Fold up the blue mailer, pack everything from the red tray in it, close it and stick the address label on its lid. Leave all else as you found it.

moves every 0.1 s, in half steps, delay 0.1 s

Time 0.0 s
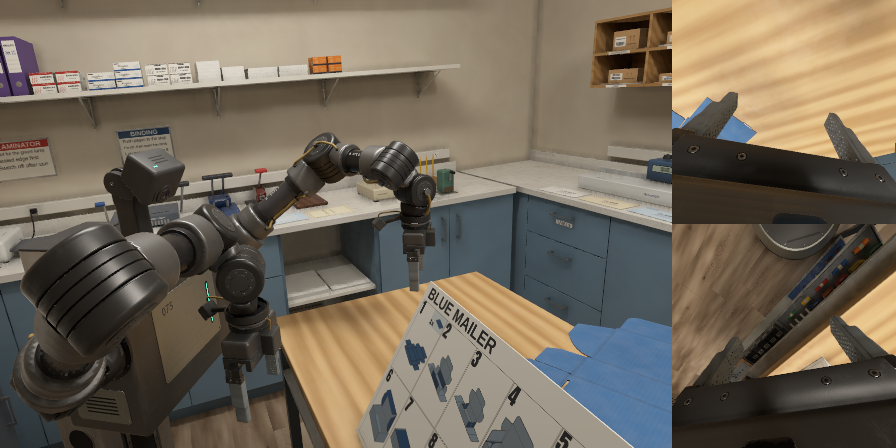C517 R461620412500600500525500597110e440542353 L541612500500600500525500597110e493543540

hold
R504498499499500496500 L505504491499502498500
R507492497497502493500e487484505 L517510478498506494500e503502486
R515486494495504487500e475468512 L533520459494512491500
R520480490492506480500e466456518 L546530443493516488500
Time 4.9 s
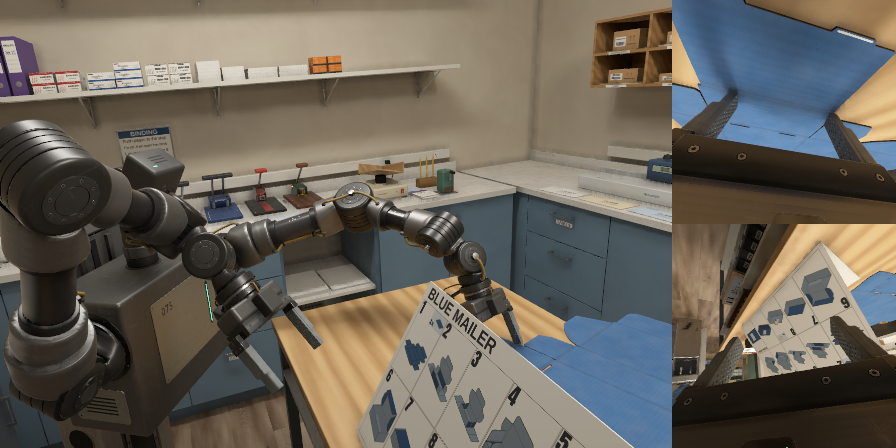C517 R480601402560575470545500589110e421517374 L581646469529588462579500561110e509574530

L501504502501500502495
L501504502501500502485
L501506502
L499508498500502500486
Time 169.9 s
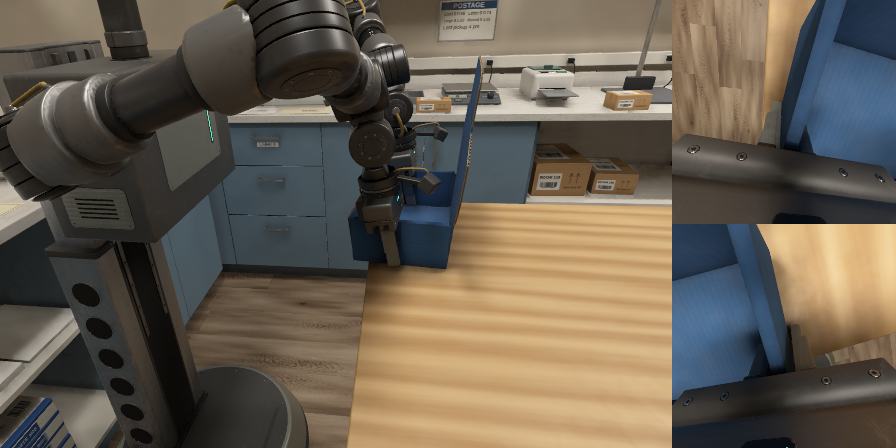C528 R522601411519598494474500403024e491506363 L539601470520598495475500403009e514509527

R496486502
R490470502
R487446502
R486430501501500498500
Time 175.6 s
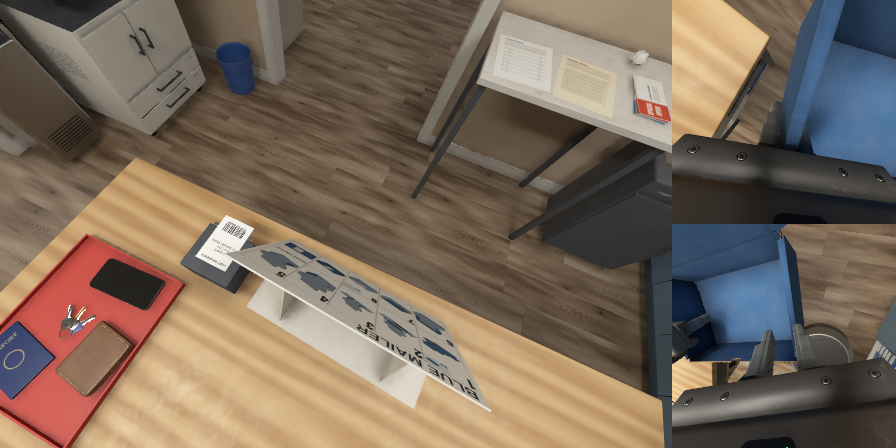C565 R757620186479594526597523496024e830539158 L698648200502598521599500490009e644556166

B500500443
R498500499 B500500451
B500500457
L496498498 B500500463
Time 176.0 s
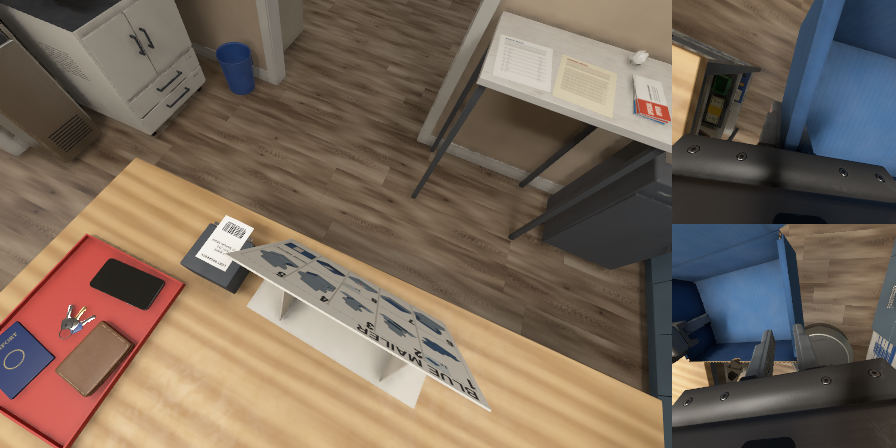C565 R778620181483594529595523479024e845539141 L722648204505598520596500473009e663555180

B500500471
B500500479
L498500499500498500500 B500500486
R496500500500498500500 L496500500
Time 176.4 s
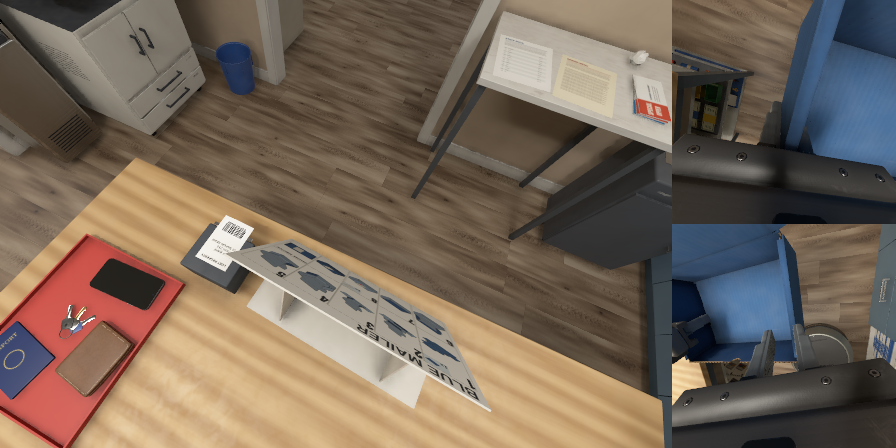C565 R788620177486594531593523471024e852539131 L734648205507598520593500464009e674555186

B504500499
B510500501
B518500501
B526500500
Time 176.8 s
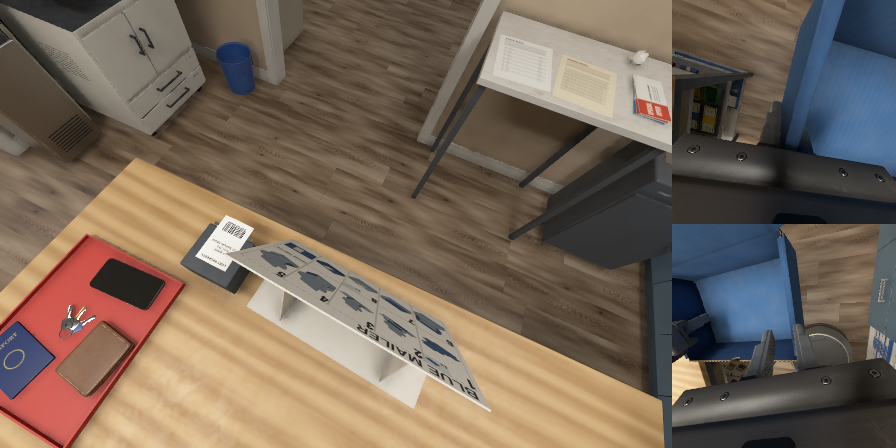C565 R789620178486594531593523471024e853539132 L736648206507598520593501464009e676555189

B534500500
B541500500
B547500500
R501500503 B552500500
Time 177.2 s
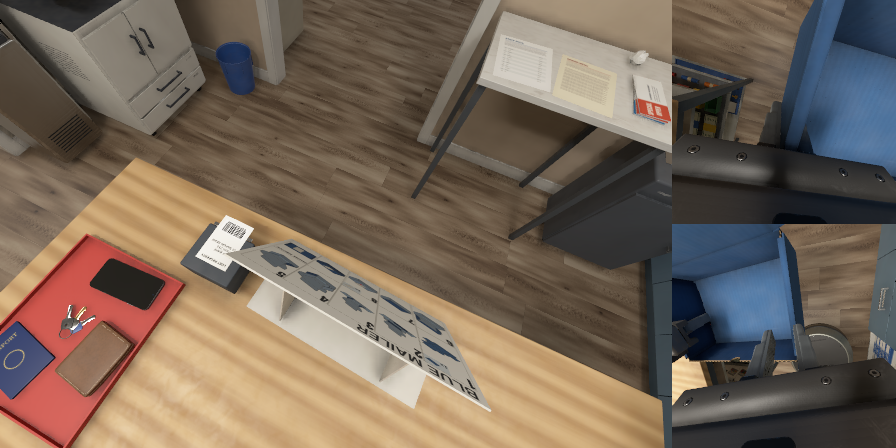C565 R793620191486594531593523471024e857539145 L740648220507598520593501464009e680555202

B558500500
L502500501 B562500500
B566500500
B569500500
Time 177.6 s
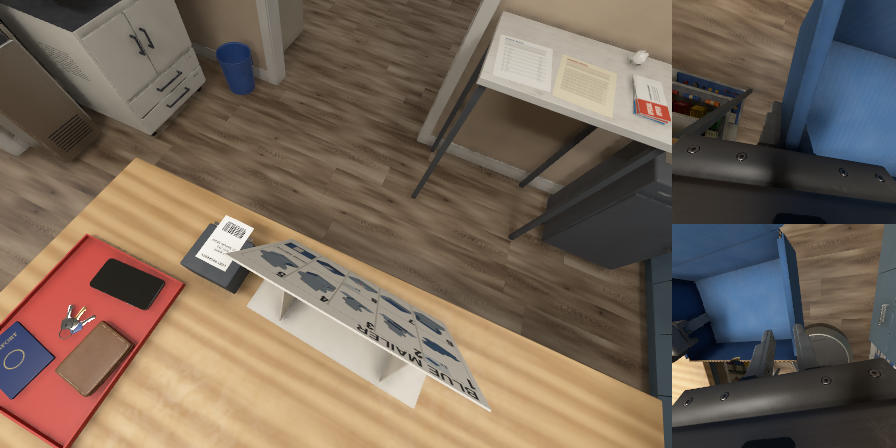C565 R800620215486594531593523471024e863539168 L746648243507598520593501464009e686555225

B570500500
B572500500
B572500500
B571500500
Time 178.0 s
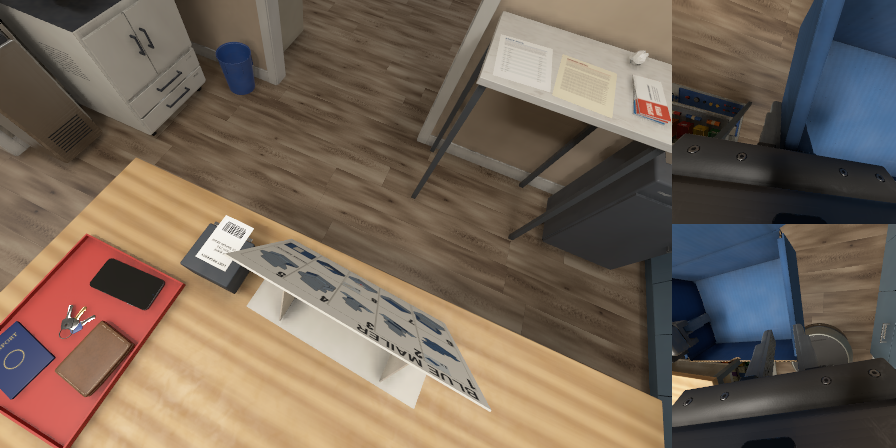C565 R808620244486594531593523471024e872539197 L755648272507598520593501464009e695555254

B569500501
B567500501
B562500500
B558500500
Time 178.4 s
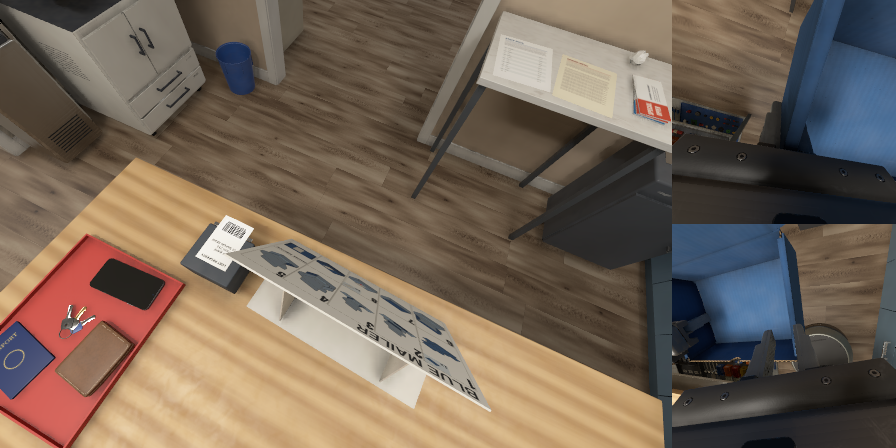C565 R817621273486594530593523471024e880539226 L763648301507598519593501464009e702555283

B553500500
B548500500
B542500500
B535500500
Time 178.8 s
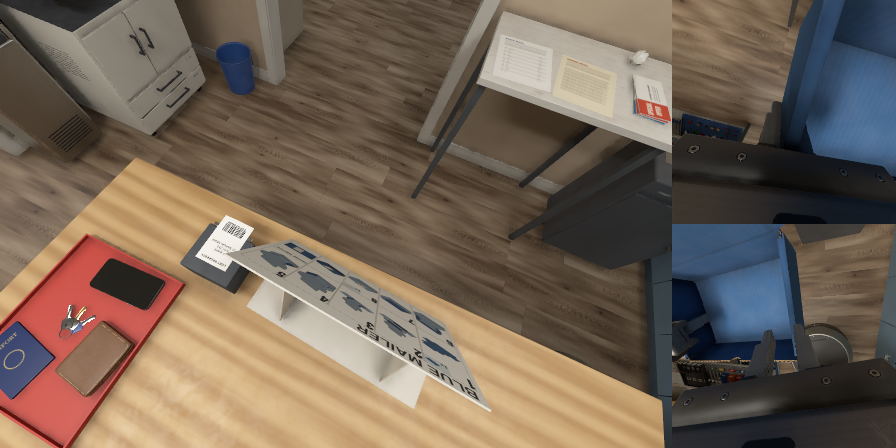C565 R823620295486594530593523471024e886539248 L769648324507598519593501464009e709555305

B527500500
B519500500
B511500500
B505500501
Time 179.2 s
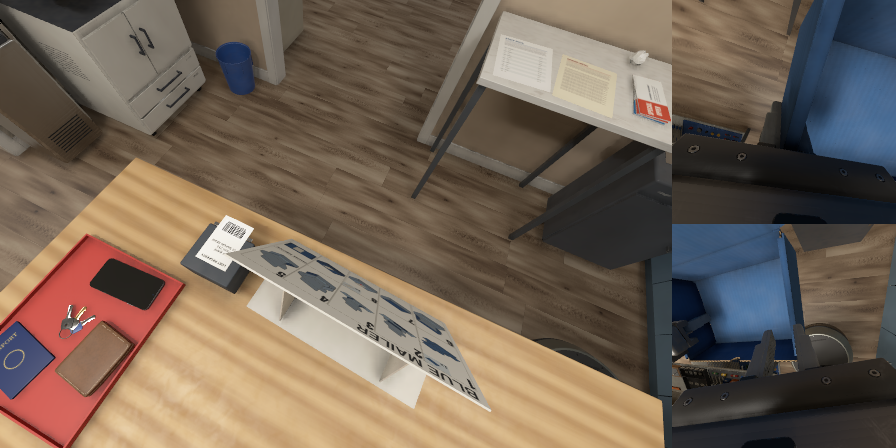C565 R826621307486594530593523471024e889539260 L772648336507598519593501464009e712555317

B504500505
B507500512
B513500519
B518501527
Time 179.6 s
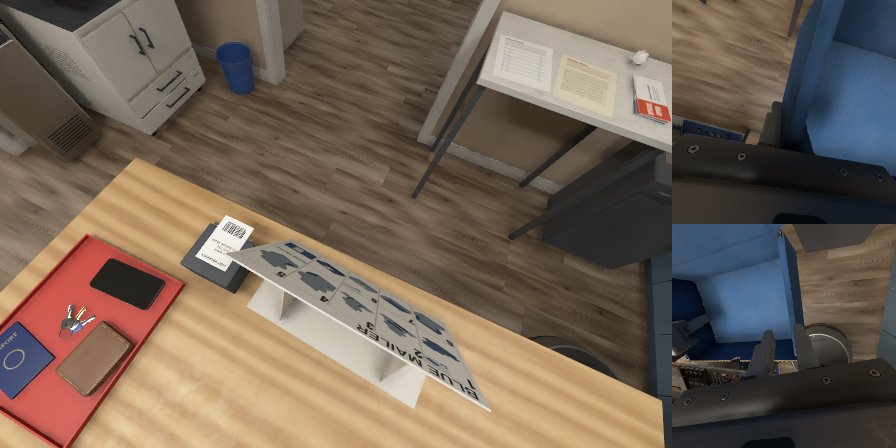C565 R825620309485594531593523472024e889539264 L771647337506598520594501465009e711555318

R498502506 L498502506 B523501534
B527501540
B532501546
R498500499 B536502554
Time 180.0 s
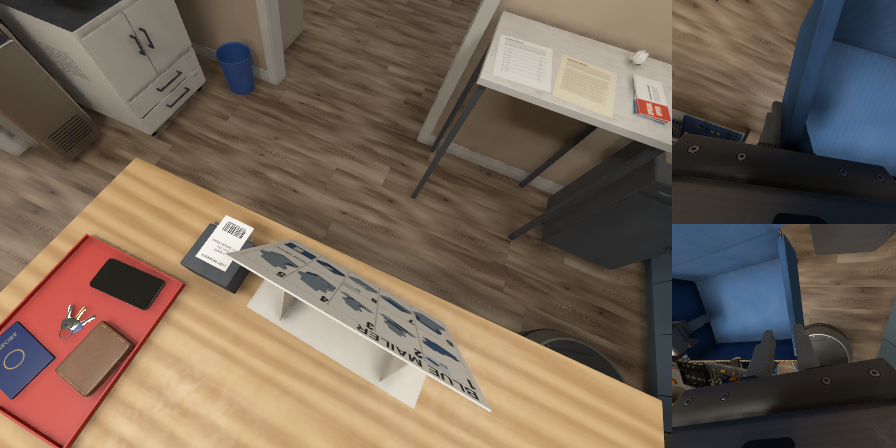C565 R816620323483594529595523481024e884539284 L759648346505598520597501475009e701555321

B540502559
L497502501 B544503564
B546503568
L496500498 B550504574
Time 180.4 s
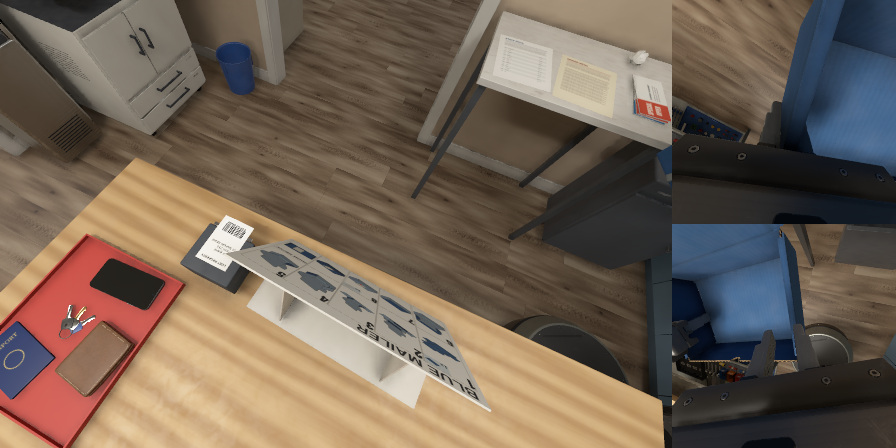C565 R796620344478594525597523498024e869539318 L736648357501598521600501492009e683555322

R496498498 B552504576
B553504577
B555504581
R498500499 B556505583
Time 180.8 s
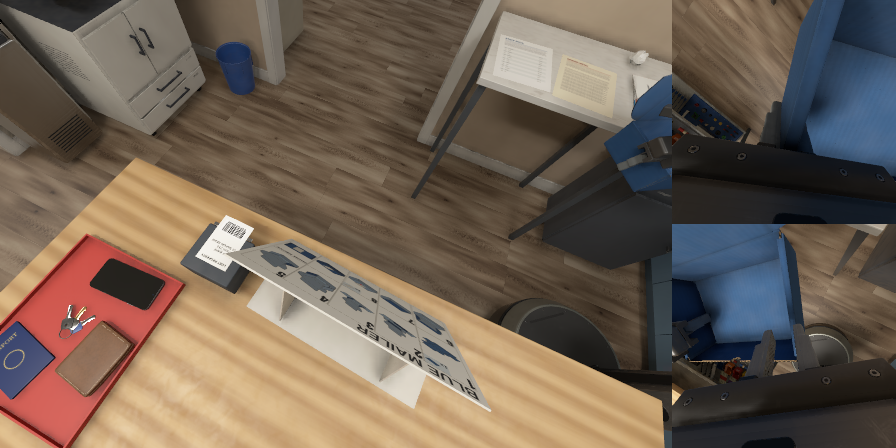C565 R764620367473594520595523520024e842539358 L703648365496598520599501515009e660555320

B557505584
B558505583
B558505583
B557505583
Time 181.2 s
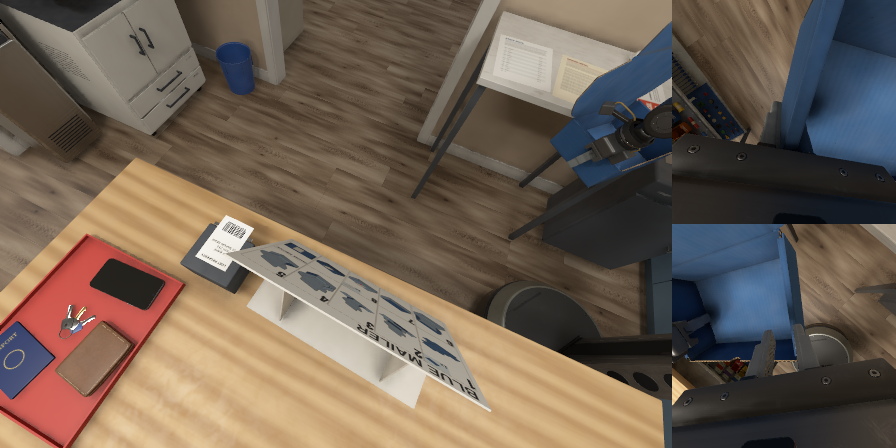C565 R725620383469594512587523543024e802539393 L666648366491598519592501539009e635555311

B555505582
B553505578
B552504576
B550504571
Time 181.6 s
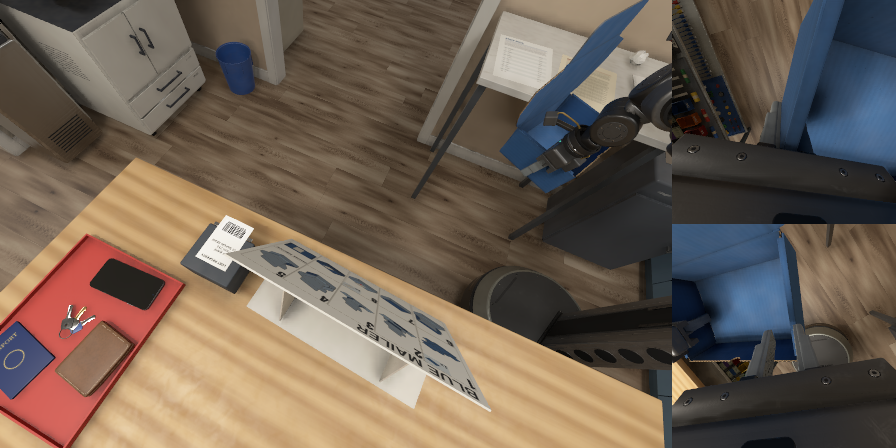C565 R683621388467594504574523564024e756539417 L631648357487598516580501561009e615555296

B546504567
B543503563
B539503556
B536503552
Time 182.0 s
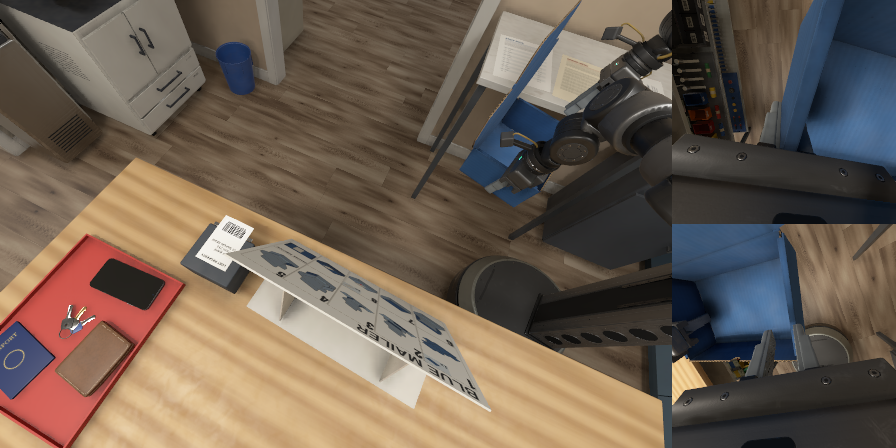C565 R647621385467594497559523577024e713539428 L603648344484598513565501576009e600555281

B532502545
R502500501 L502498501 B527502535
L503498503 B522502530
B517501523
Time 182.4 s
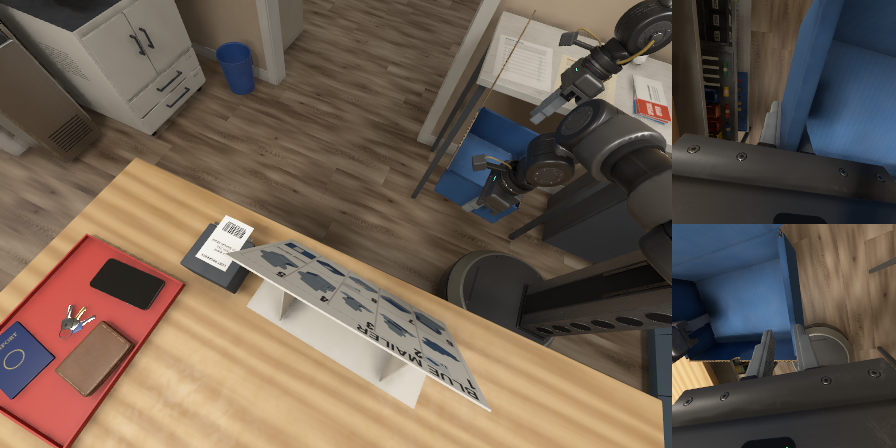C565 R623621377468594492547523585024e682539431 L585648330482598511553501585009e592555268

B513501516
L506496502 B508501511
R504498502 B504501505
R504498502 B503501502
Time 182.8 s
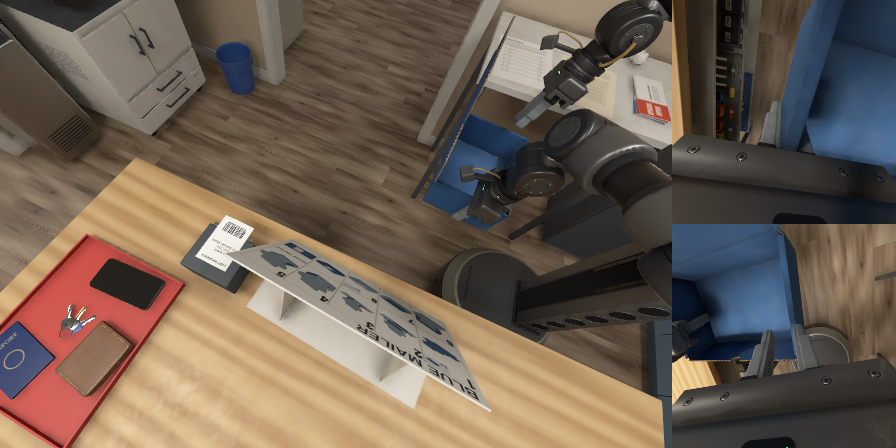C565 R615621374468594490542523588024e669539431 L579648325482598510548501587009e589555263

B505501502
B510501501
B515501500
B519501497
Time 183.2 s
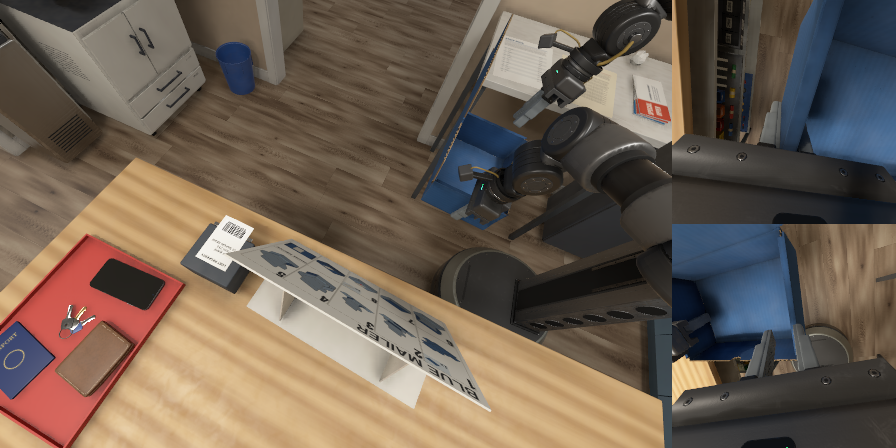C565 R613620375468594490541523588024e666539431 L577647325481598509548501588009e587555263

B524501495
B529501493
B532500490
B536500489
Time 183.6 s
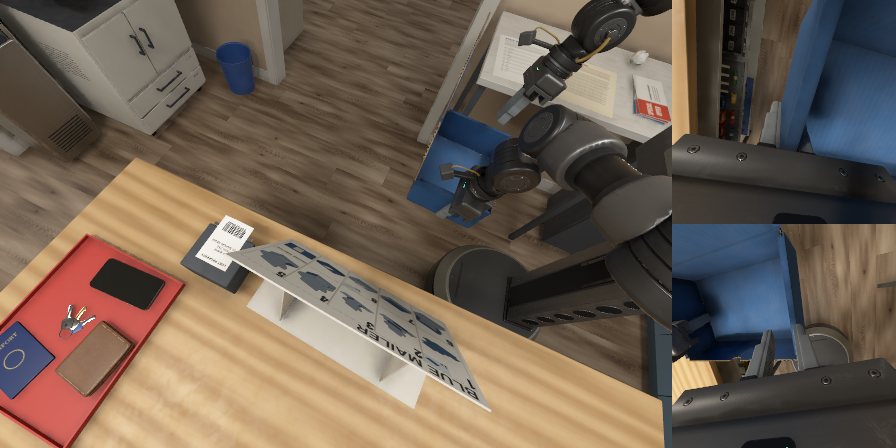C565 R602620377468594490540523589024e655539435 L568648327481598509546501589009e578555265

B540499490
B544499490
B547499492
B552499493
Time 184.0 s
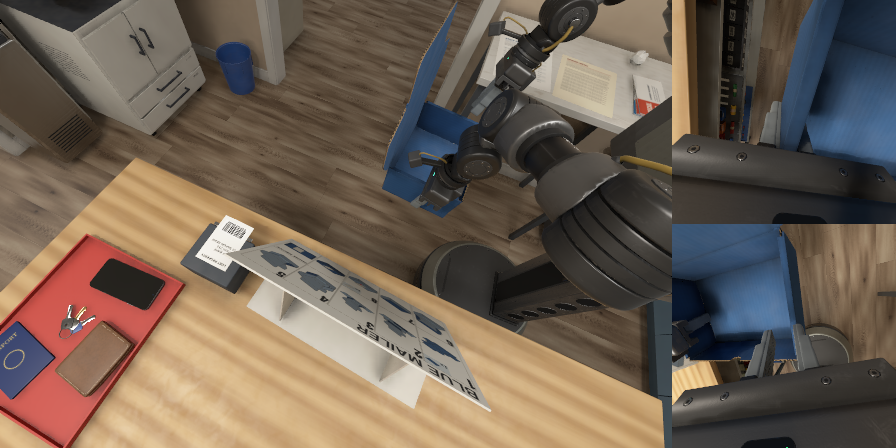C565 R587620384468594490540523589024e641539441 L552648334481598509547501588009e563555273

B554499494
B558498494
B560498495
B563498498
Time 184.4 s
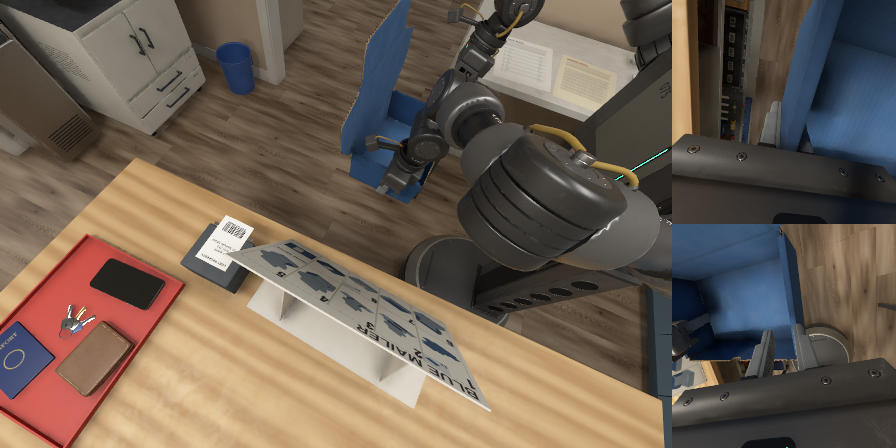C565 R566620394468594490541523588024e620539451 L531648344481598509548501588009e541555282

B566498500
L498500499 B567498500
B570499502
B571499503
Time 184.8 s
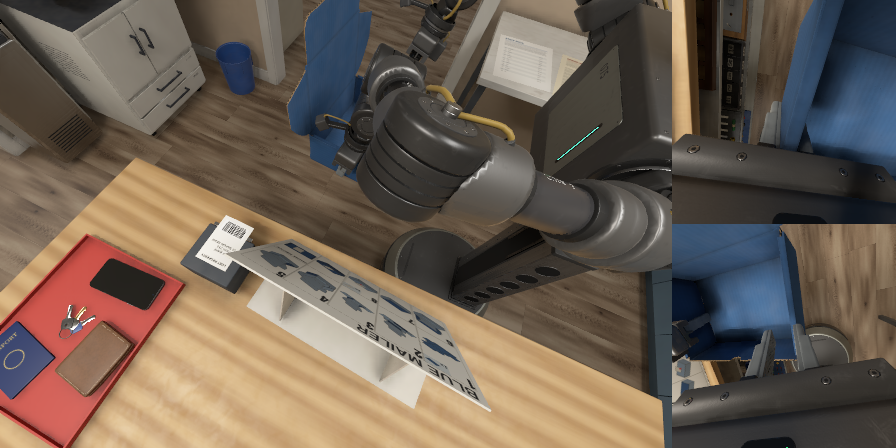C565 R541620406468594490542523588024e596539462 L506648357481598510548501587009e515555295

B574499502
B573499502
B575499503
B576499503
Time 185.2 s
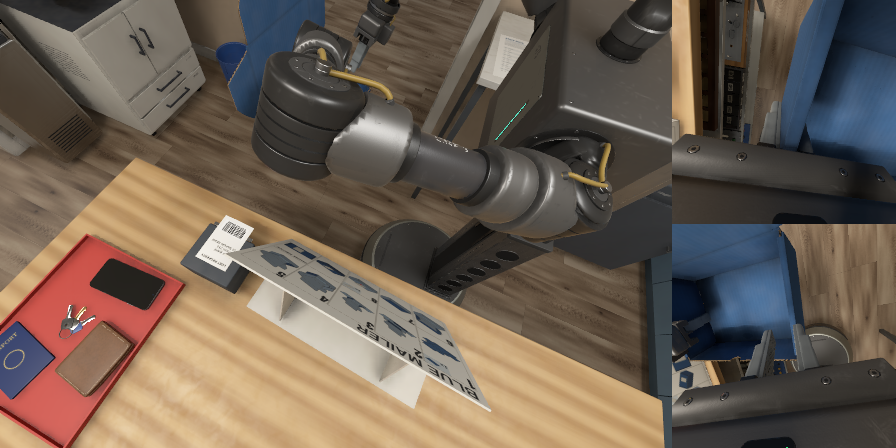C565 R513620418468594490541523588024e567539475 L477648369482598509548501588009e487555307

B575499503
B577500503
B576500502
B575500501
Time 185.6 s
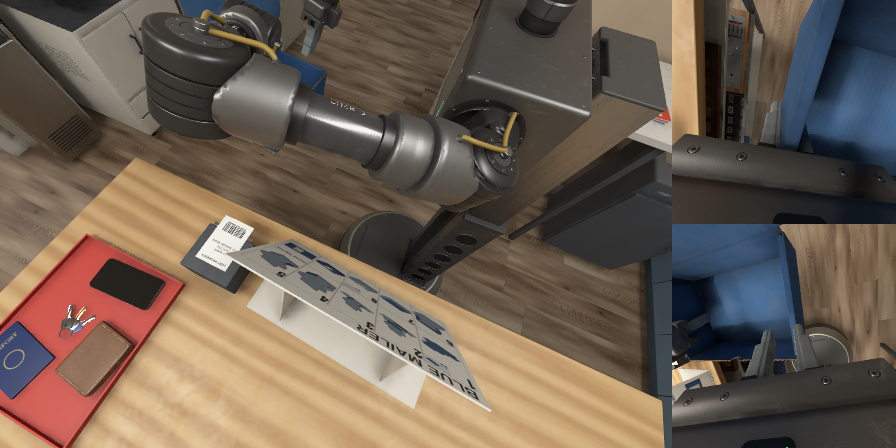C565 R483620431468594490541523588024e537539487 L447648381481598509548501588009e457555319

B575500500
B575500501
B573500501
B571500501
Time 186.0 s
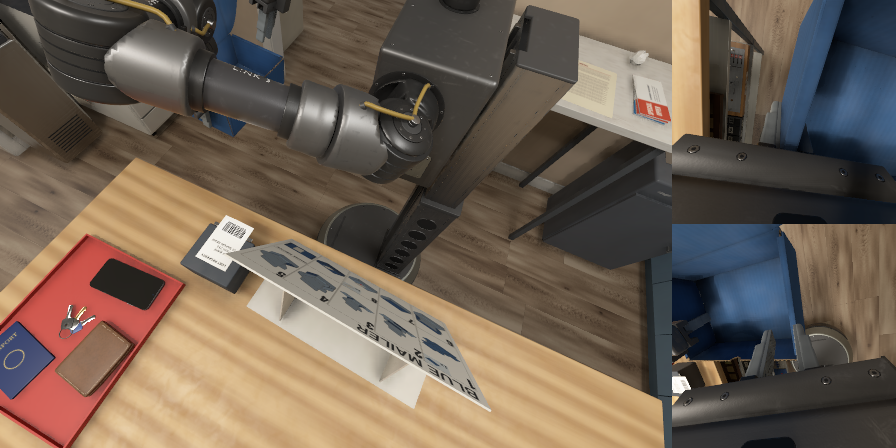C565 R453620443468594490541523588024e507539500 L418648394481598509548501588009e428555332

B569500500
B568500500
B565500500
B563500501
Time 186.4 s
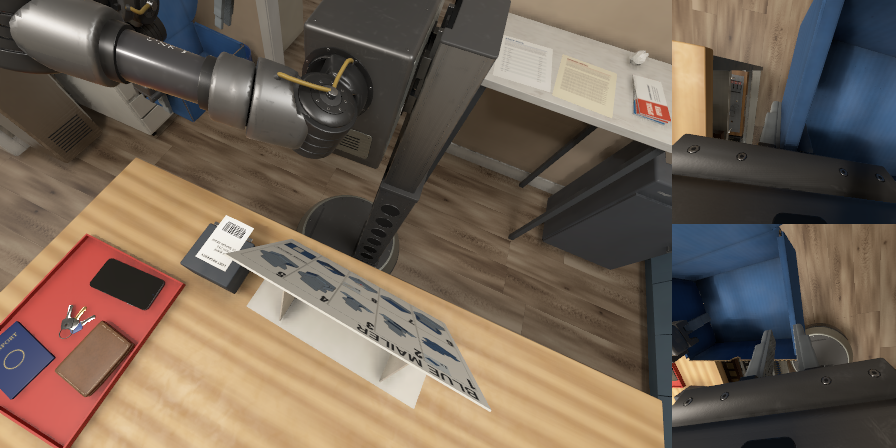C565 R425620455468594490541523588024e480539512 L390648405482598509548501588009e401555343

B559500501
B556500500
B553500500
B551500500
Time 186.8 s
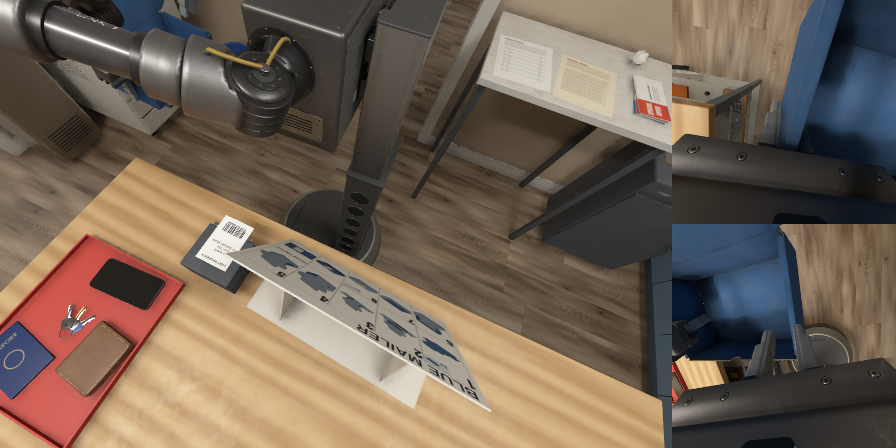C565 R401621465468594490541523588024e456539522 L366648415482598509548501588009e377555353

B548500500
B544500500
B539500501
B536500501
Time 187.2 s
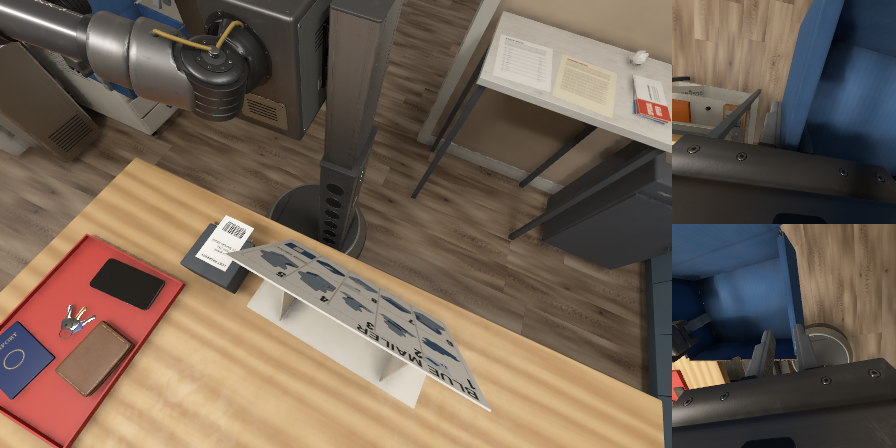C565 R382621473468594490541523588024e437539530 L347648423482598509548501588009e358555361

B532500500
B528500500
B524500500
B519500500
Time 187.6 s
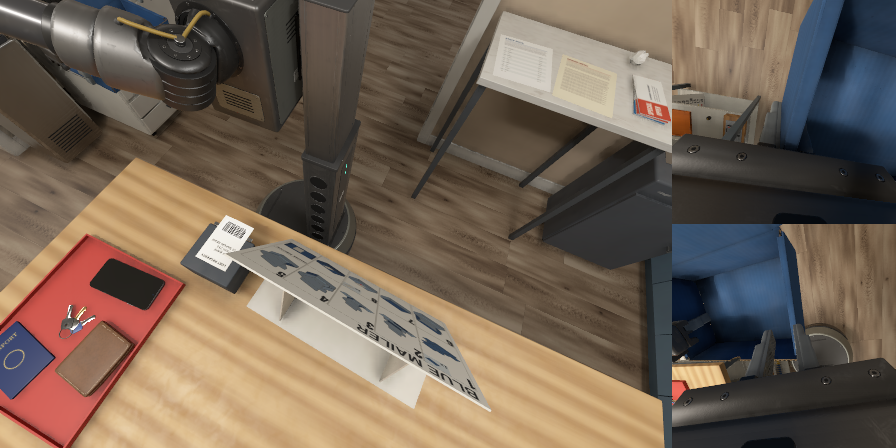C565 R370620478468594490541523588024e424539535 L334648429481598509547501588009e345555367

B514500500
B510500499
B505500499
hold
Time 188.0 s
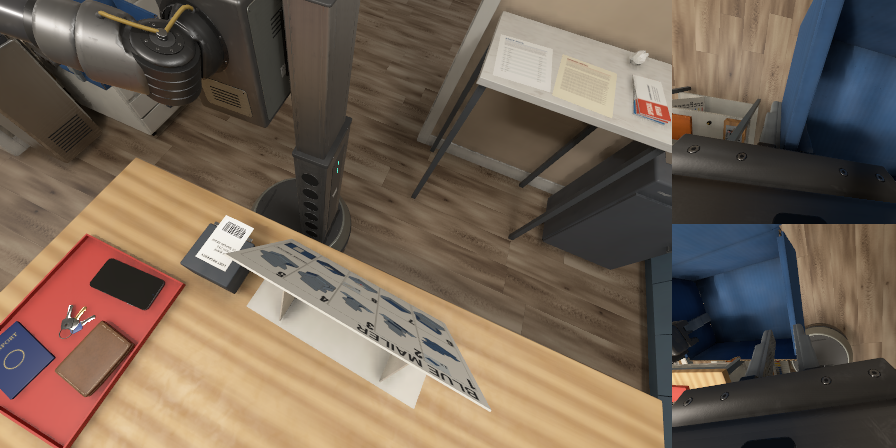C565 R363621481468594490541523588024e417539538 L328648431482598509547501588009e339555369

B501500499
B502500499
B503500499
B503500500
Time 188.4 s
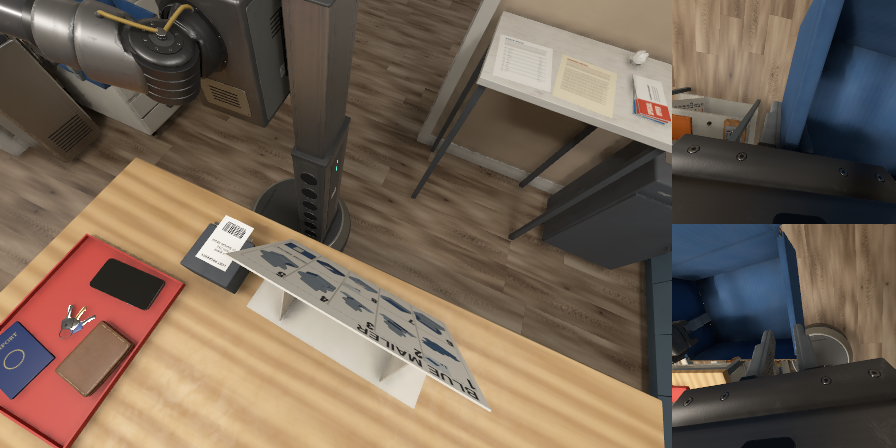C565 R363620481468594490541523588024e417539538 L328648431481598509547501588009e338555369

B504500500
B505500500
B507500500
B507500500
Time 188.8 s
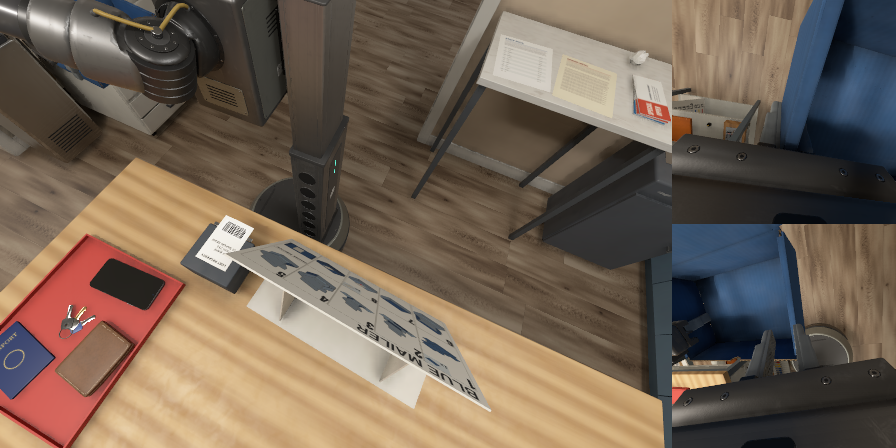C565 R361620482468594490541523588024e415539539 L326648432481598509547501588009e337555370

B508500500
B508500500
B509500500
B509500501
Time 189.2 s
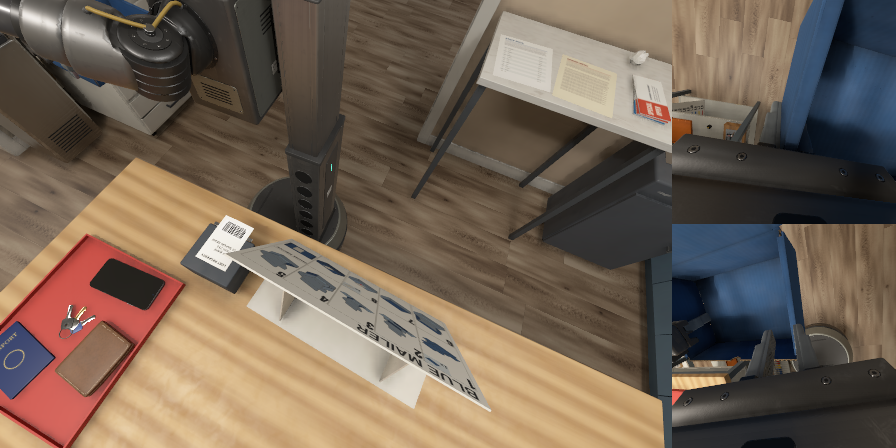C565 R358620483468594490541523588024e412539540 L323648434481598509547501588009e334555372

B510500501
B510500500
B511500500
B511500500
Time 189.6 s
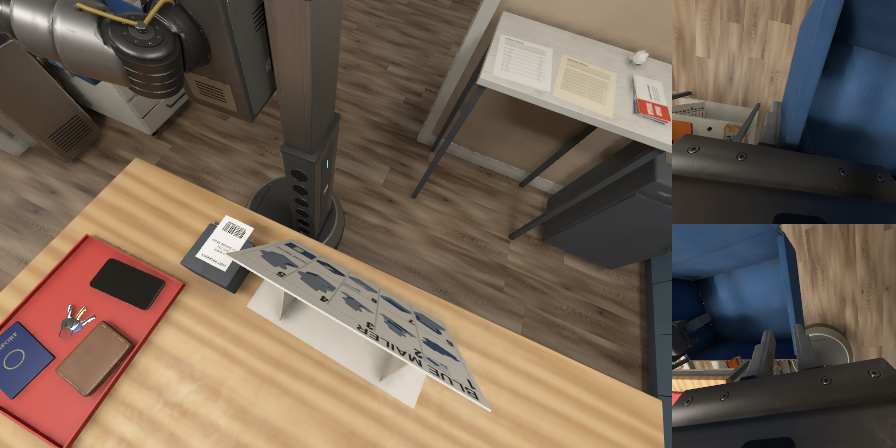C565 R354620485468594490541523588024e408539542 L319648435481598509547501588009e330555373

B511500500
B511500500
B511500500
B511500500
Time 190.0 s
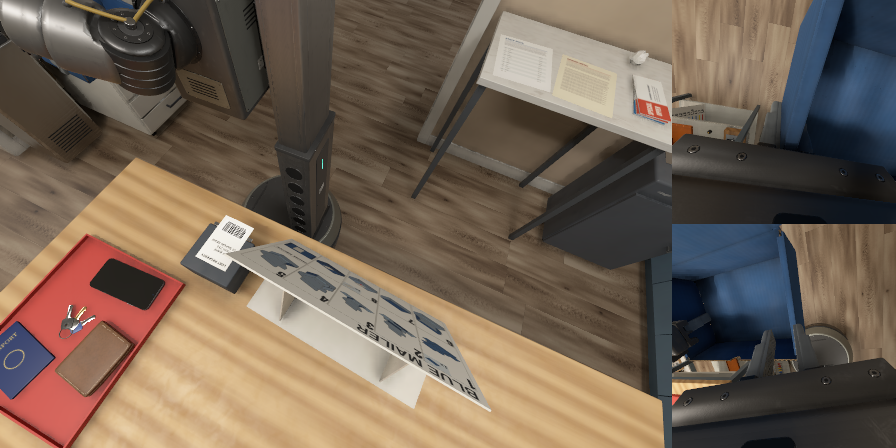C565 R350620487468594490541523588024e404539544 L315648437481598509547501588009e325555375

B510500500
B510500500
B510500500
B510500500
